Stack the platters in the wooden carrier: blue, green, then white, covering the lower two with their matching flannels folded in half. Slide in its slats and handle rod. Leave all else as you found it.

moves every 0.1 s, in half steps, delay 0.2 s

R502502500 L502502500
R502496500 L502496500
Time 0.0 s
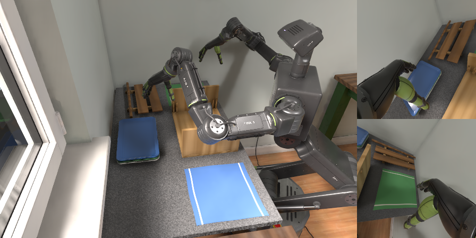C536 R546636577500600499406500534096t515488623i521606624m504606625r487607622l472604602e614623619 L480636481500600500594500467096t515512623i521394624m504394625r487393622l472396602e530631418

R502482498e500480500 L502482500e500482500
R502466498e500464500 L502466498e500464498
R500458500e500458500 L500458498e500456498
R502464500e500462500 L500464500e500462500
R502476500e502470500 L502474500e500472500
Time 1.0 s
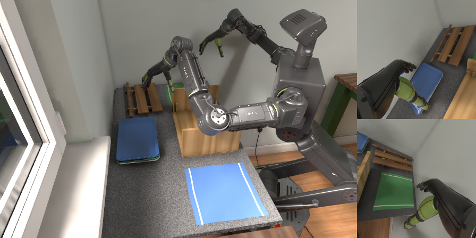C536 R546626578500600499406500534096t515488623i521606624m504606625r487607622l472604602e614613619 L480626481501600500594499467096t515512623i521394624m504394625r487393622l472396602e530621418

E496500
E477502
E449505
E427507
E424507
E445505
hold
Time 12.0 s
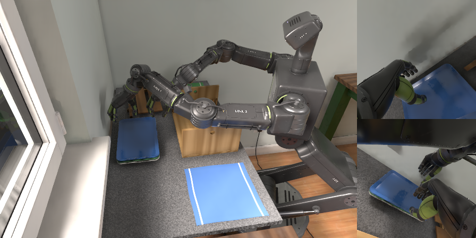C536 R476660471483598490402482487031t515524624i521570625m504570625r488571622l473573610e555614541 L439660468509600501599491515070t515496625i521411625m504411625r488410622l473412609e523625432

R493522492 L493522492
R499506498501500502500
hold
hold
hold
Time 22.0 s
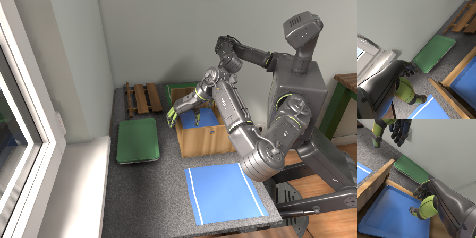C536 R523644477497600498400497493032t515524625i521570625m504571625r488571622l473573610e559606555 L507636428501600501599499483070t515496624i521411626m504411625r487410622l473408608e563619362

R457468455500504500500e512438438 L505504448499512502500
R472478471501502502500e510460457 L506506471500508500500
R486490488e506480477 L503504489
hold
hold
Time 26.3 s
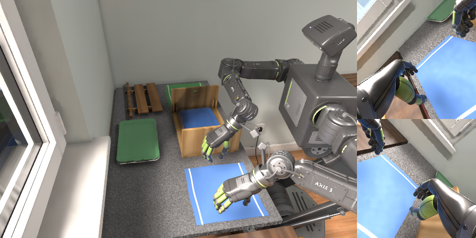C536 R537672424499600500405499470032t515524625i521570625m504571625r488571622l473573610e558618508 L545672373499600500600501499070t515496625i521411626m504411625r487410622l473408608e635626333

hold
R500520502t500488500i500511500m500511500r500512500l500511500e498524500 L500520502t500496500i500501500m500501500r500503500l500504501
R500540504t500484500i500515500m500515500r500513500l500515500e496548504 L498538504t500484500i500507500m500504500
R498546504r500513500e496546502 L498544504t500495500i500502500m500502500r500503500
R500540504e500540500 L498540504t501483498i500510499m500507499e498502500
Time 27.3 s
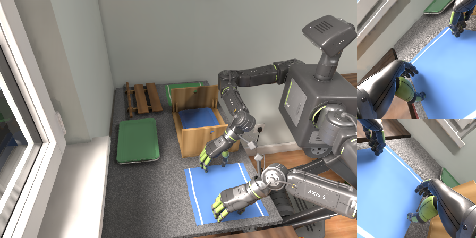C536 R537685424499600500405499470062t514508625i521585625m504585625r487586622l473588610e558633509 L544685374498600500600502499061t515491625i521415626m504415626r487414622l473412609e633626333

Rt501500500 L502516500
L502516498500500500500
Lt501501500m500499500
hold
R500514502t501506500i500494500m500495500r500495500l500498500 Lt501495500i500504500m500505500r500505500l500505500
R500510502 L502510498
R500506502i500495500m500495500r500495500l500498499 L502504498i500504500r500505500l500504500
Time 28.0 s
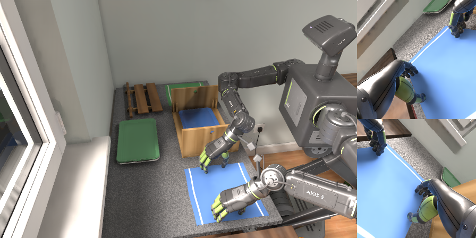C536 R537685424500600499405500470062t514508624i521585625m504585625r487586622l473588610e558635509 L544685374499600500600501498062t514491624i521415626m504415625r487414622l473413609e632626333

Ri500495500m500495500r500495500l500497499 Lt500495500i500505500m500505500r500505500l500504500
Ri500495500m500495500r500495500l500496500 L500504500t500495500i500505500m500505500r500505500l500504500
R498506502t501506500i500495500m500495500r500495500l500495500 Lt500495500i500505500m500505500r500505500l500504500
Rt501501500i500495500m500495500r500494500l500495500 Lt500501500i500506500m500505500r500505500l500504500
Ri500496500m500495500r500494500l500495500 Lt500501500i500506500m500506500r500505500l500504500
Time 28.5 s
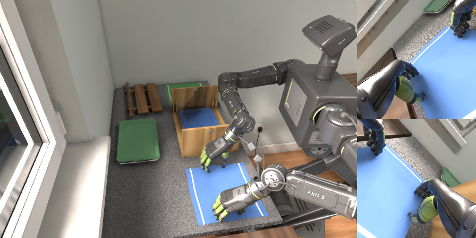C536 R538685424499600500405499470052t514510624i521576625m504577625r488577622l473582609e558634509 L544685374499600500600501498052t515488624i521422626m504421626r487423622l473421609e633626333

Ri500496500m500495500r500494500l500495500 Li500506500m500506500r500505500l500504500
Ri500496500m500495500r500494500l500495500 Li500506500m500506500r500505500l500504500
Ri500496500m500495500r500494500l500495500 Li500506500m500506500r500505500l500504500
Ri500496500m500495500r500494500l500495500 Li500507500m500506500r500505500l500504500
R502506502500502502500i500496500m500495500r500494500l500495500 L502504500i500507499m500506499r500505500l499504500
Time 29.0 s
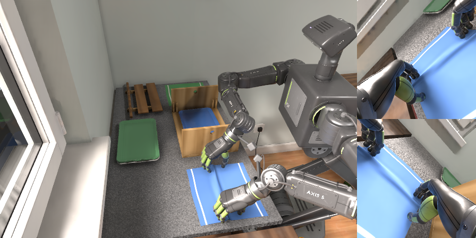C536 R537685424499600500405499470046t514509624i521569625m504571625r488568622l473574609e558634509 L544685374499600500600501498045t515490624i521431626m504429626r488431622l473427609e633626333

Ri500496500m500495500r500494500l500495500 Li500507499m500506499r500505500l499505500
R500506502i500496500m500495500r500494500l500495500 Li500506500m500506500r500505500l500505500
Ri500496500m500494500r500494499l500495500 Li500504500r500505500l500506500
Ri500495500m500494500r500494499l500495500 Li500505500m500505500r500505500l500506500
Ri500495500m500494499r500494500l500495500 Li500506500m500505500r500505500l500506500
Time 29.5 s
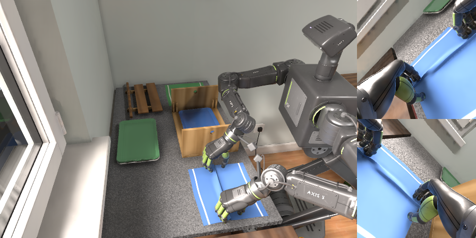C536 R537685424499600500404499471038t514509624i521562625m504562626r488557622l472565609e558634509 L544685374499600500600501498034t515489624i521441626m504438625r488439622l472435609e633626333

R500508502i500495500m500494499l500495500 L502506500500500502500i500505500m500505500r500505500l500506500
Ri500495500m500494500r500495500l500495500 Li500507499m500505500r500505500l500506500
Ri500495500r500495500l500495500 Li500507499m500506500r500505500l500506500
Ri500495500m500495500l500495500 Lm500506500r500505500l500506500
R502508502498500502500i500494500m500495500l500495500 Li500504499m500506500r500506500l500506500
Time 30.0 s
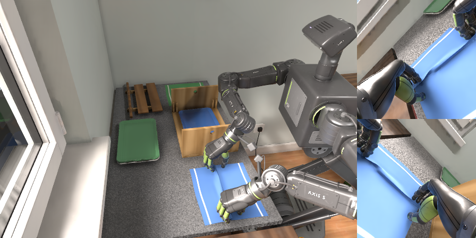C536 R537685424499600500404499471031t514509624i521555626m504554626r487549622l472557609e558635508 L544685374498600500600502498027t515489624i521450625m504445626r487447622l472445610e633626333

Ri500494499m500495500l500495500 Lm500506499
R502510502t501508501l500495500 L502508500t500485499i499503499m500502499
Rt502524498i499493497m500496498 Lt502469495i498510496m500505497
Rt504538493i498486494m500492496 Lt503457489i498517492m501508496
R498512502500500502500t505547486i497482490m501489494 L498508500500500502500t504461486i498516491m501510495
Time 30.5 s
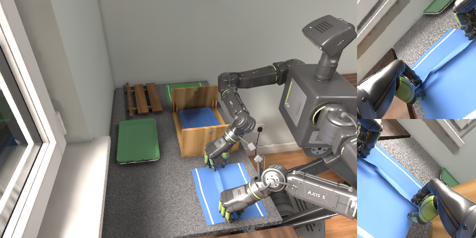C536 R538685424498600499404498471020t513512624i521546624m504548625r487547622l472550609e558635509 L545685374498600500600502498010t515479624i520456623m504452624r487453622l472451610e633626333

Rm501491496 Lt503466487m501509496
Rt503528488 L500508502t503466486
Rt504528488i498487493 Lt503466486
Rt504528488 Lt503466485
Rt504529487
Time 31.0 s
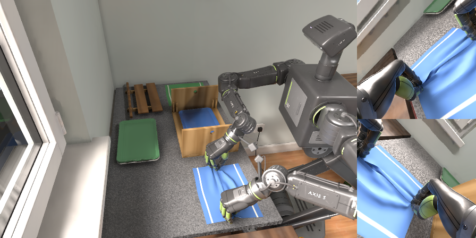C536 R537685424497600499404497471000t516534622i521542623m504543623r487547622l472549609e558635509 L544685374497600500600503498000t517470623i521456624m504457623r487453622l472451610e633626333

hold
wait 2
R498500502 L502498500
R498490504t503525490i498488493m501494497 L502490500t502470488i498515492m501505497
R500482502t503520492i498488494m500497499 L502482500t501473490i498513493m501504498
R502478502t503517493i498488494m500499499 L502476502t501476491i498513494m501503498
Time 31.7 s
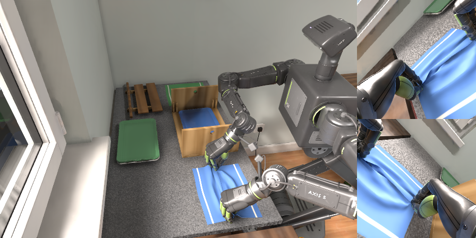C536 R537684424497600499404497471000t514538621i521545624m504541622r487547622l472549609e558634509 L544685374498600500600502498000t517469623i521455624m504457623r487453622l472451610e634626333

R502474502t503515494i498488494 L500472502t501478492i499513494
R500470502t503514495i498489495m501499499 L500470502t501479492i498513494m501503498
R502470502t503513495 L500470502t501479493i499512495m501502499
R502474500i499492496m501503500r500503500l501504500 L502474502t501480493
R502486500t502513495i500493496m500502499 L502484500t500480493i498511495
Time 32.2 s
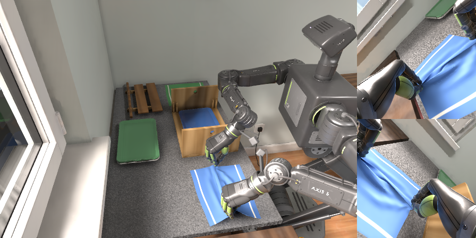C536 R537676424497600499404497471000t515538622i520545624m505542623r487547622l472549609e558631509 L544676374497600500600503498000t517469624i520454624m505457623r487453622l472451610e635626333

R500498502r500503500l500503500
hold
Rt502511496 L500502502i497510495
Ri498492497 Lt500481493
Li496509496
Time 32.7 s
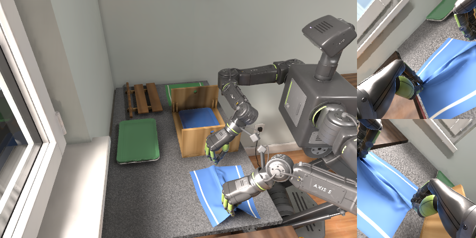C536 R537675424497600499404497471000t515540621i522547624m504545623r487551622l472553609e558630509 L544675374497600500600503498000t517469624i523456624m505457624r487453622l472451610e635626333

hold
hold
Li502511495
Rt502510496i498492496
Li502511495
hold
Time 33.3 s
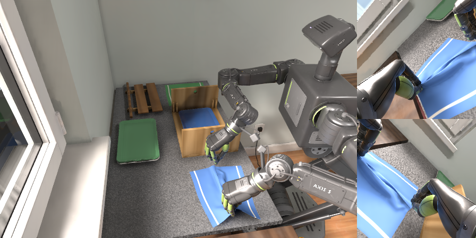C536 R537675424497600499404497471000t515540622i522547625m504545623r487551622l472553609e558630509 L544675374497600500600503498000t515468623i517454624m505456624r487453622l472451610e635626333

R502502500t502509496m500501500r500501500l500501500 L500504502t502477491i501514493m500504497
R504504498500498500500t501500499i501503500m500509502r499509501l499508501 L500514502500504502500t503469487i500518491m500507496
R504508494500496500500t500484502i501520502m499524504r499521501l499521501 L500524502t503468486
R506510492500494498500t500474503i501532502m499535504r500523500l500524500 L500528500498504500500t502468485i497519490
R506510492502494498500i500522501m500524501r501520499 L500528502498506500500
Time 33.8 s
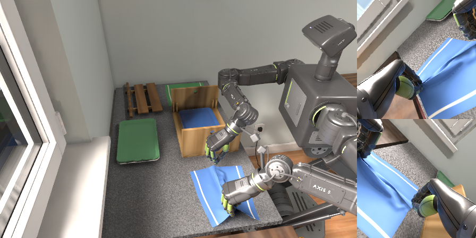C536 R538675424497600499405497470000t515539621i521550625m504551624r487556622l471558610e558630508 L544677374497600500600503497000t517467623i521453624m505457624r487453622l472451610e635626333

R504510492500494498500i500514499m500512499r501510499l501511499 L500526502500506500500
R504508494500496498500r500505499 L502522502500504500500
R502504498500498500500m500501499
L500504502500502500500
Rr500501500
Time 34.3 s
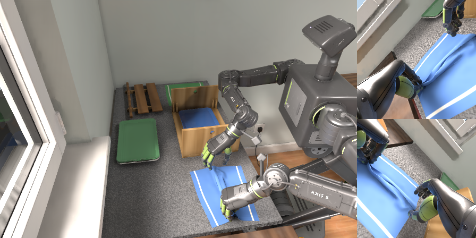C536 R539677421499600500406499465051t515513624i521579626m504580626r487580621l472582610e558631507 L544683374497600500600503492000t517467624i521453624m505457624r487453622l472451610e635626333

hold
R500506502
R500516502e500500500
R500528502
R500528502
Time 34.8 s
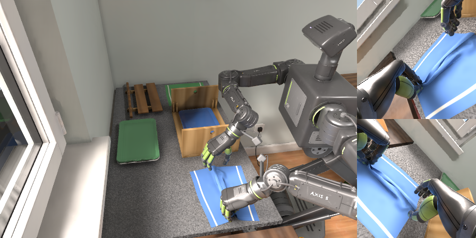C536 R539679421499600500406499465052t515513624i521580626m504580625r487581621l472582610e558631507 L544683374497600500600503492000t517467624i521453624m505457624r487453622l472451610e635626333

R500526502
R500524502
R502522502
R502514502
hold
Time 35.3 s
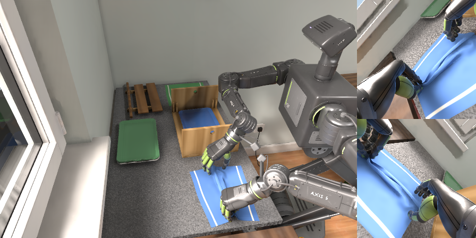C536 R539685421499600499406499465052t515513624i521580626m504580625r487581621l472582610e559635507 L544683374497600500600503492000t517467624i521453624m505457624r487453622l472451610e635626333

R500508502
hold
Rt501505500i500495500m500495500r500495500l500496500
hold
Ri500495500m500495500r500495500l500496500
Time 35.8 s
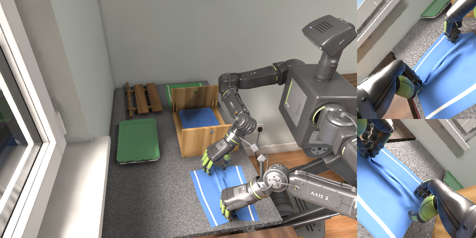C536 R539685421499600499406499465051t514513624i521579626m504579625r487580621l472581610e559635507 L544683374497600500600503492000t517467624i521453624m505457624r487453622l472451610e635626333

R498508502i500494500m500495500r500495500l500496500
Rt501505500i500494500m500495500r500495500l500496500
Rt501501500i500494500m500495500r500495500l500496500
Ri500494500m500495500r500495500l500496500
Ri500494500m500495500r500495500l501496500
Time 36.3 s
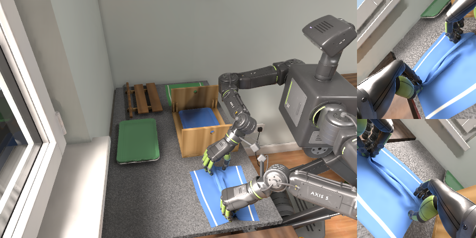C536 R539685421499600499406499465041t514514624i521570626m504571625r487571621l472575609e559635507 L544683374497600500600503492000t517467624i521453624m505457624r487453622l472451610e635626333

Ri500494499m500495500r500495500l501495500
Ri500493499m500495500r500495500l500495500
Ri500494500m500495500r500495500l500495500
Rm500495500r500495500l500495500
Ri500495500m500495500r500495500l500494500
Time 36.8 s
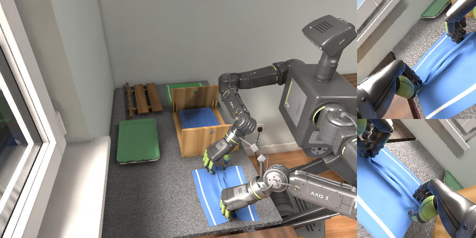C536 R539685421499600499406499465034t514513624i521561625m504563625r487564621l472568610e559635507 L544683374497600500600503492000t517467624i521453624m505457624r487453622l472451610e635626333

Ri500494499m500495500r500495500l500494500
Ri500493499m500495500r500495500l500494500
R502510502i500495500m500495500r500495500l500494500
Ri500496500m500495500r500495500l500494500
Rt501501500i500495500m500495500r500495500l500494500
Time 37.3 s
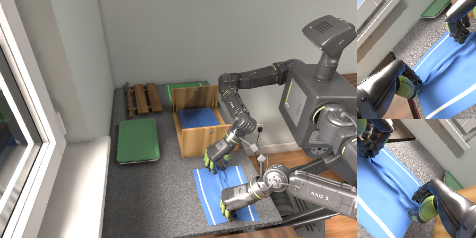C536 R539685421499600499406499465027t514513624i521554625m504556625r487556622l472559610e559635507 L544683374497600500600503492000t517467624i521453624m505457624r487453622l472451610e635626333

Ri500495499m500495500r500495500l500494500
Ri500495499m500494500r500495500l501495499
Rt501516499i499496499m500498499
R502512504t503531494i498489495m501495496
R500512504500500502500t504544487i498482491m501491495
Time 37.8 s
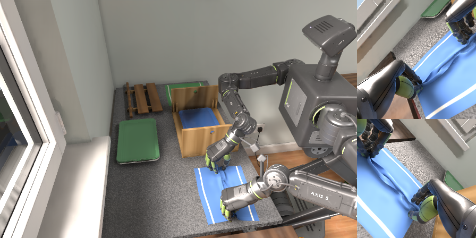C536 R539685421499600499406499465019t514514624i521548625m504548625r487548622l473549609e559635507 L544683374497600500600503492000t517467624i521453624m505457624r487453622l472451610e635626333

Rt505539486i498484491m501491496
Ri499485492m501491497
Rt504534487
Rt504535486
R498512502498500502500m500492495
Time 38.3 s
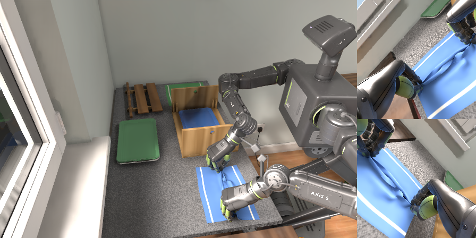C536 R539685421498600499406498465000t515529623i520543623m505545624r487547622l473549609e559635507 L544683374497600500600503492000t517467623i521453624m505457624r487453622l472451610e635626333

hold
hold
Rt504535485
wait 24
R498504502
R498494502t504531488i498486493m500492496 Lt502472488i497517492m500505497
R500486502500500502500t503528489i498487493m500493496 L500496500t501475489i498515492
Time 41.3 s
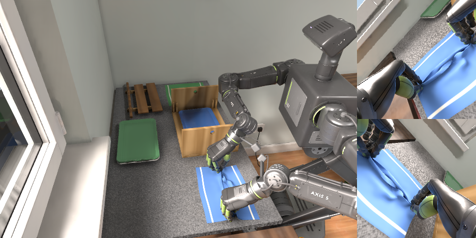C536 R539685421498600499406498465000t515531623i521544623m505546625r487547622l473549609e559635507 L544683374497600500600503492000t517467623i521453624m505457624r487453622l472451610e635626333

R500478502t503525491i498488494 L502486502t501476490i498514493m500504497
R500472502t503524492i498489495m499493496 L502476502t501478492i498513494m500503498
R500470502t503521493m502494497 L500472502t501479492
R502472502i498489495 L500470502t501480493i499513494
R502474502t502520492i498490495e498476502 L502474502t501480493
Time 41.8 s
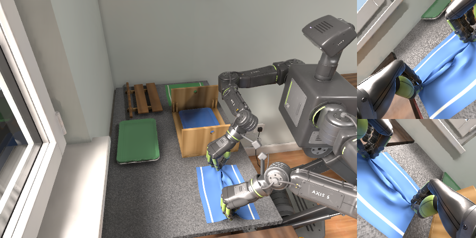C536 R539680421497600499406497465000t515533624i522545624m504546625r487547622l473549609e558632507 L544679373497600500600503492000t517467624i521453625m504457623r487453622l472451610e635626333

R500484502m501494496e500486498 L502486502t501480493m500502499
Rt504519493e502496498 Lt501480493i499511495e500500500
R500502502 Lt501481493
Rt504519493m502495497 L500502502
hold
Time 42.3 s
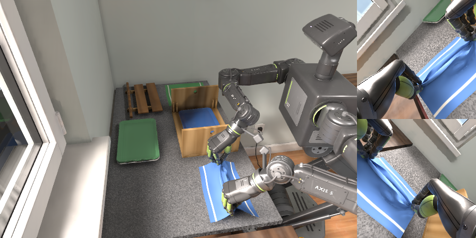C536 R539675421497600499406497465000t513533623i518544623m503546625r487547622l473549609e558629507 L544675374497600500600503492000t517468624i522454624m504458623r487453622l472451610e636626333

hold
hold
hold
R502476504 L502476504
R502448506e500456502 L502448506e500500498
R502424510e502426506 L502424510e490498500
